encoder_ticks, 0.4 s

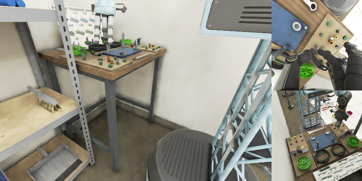R joints 31 39 38 118 -35 37 -89, 625 16 912, -2 5 -100, -50 86 5, 3, tips 0 -15 175, 30 96 176, 0 12 178, -30 103 173. Torso joints 530. Base. Camera 146 586 1012, 40 -78 -49, -88 -48 3
2395,2492,2484,3387,1647,2465,1035,3,0,-15,175,30,96,176,0,12,178,-30,103,173,530,0,0,2048

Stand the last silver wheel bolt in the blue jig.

2493,2483,2485,3408,1644,2463,948,0,0,-3,169,30,94,177,0,-11,167,-30,108,170,530,0,0,2048
